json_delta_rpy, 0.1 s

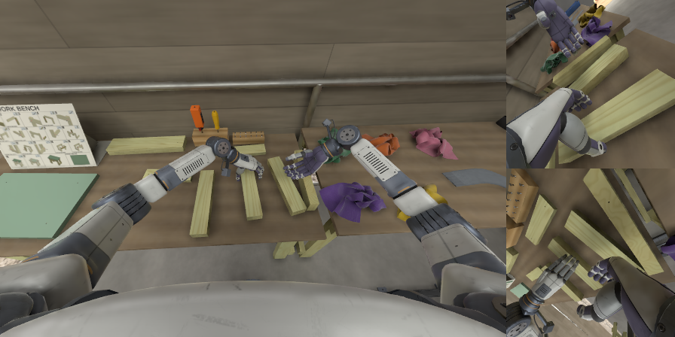R 539 -135 181, -22 97 -10, 14 -7 -99, 60, tips 15 9 124, 21 84 126, 4 84 125, -13 85 122, -28 87 109. L 561 18 61, 0 0 -100, -16 99 0, 79, tips 15 0 124, 21 -94 125, 4 -94 125, -12 -95 122, -28 -96 106. Base. Head 0 52. Camera 125 0 683, 62 0 -79, 0 -100 0

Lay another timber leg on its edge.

{"right": {"grip": 0.63}, "left": {"position": {"x": -0.2, "y": -0.2, "z": -9.5}}}
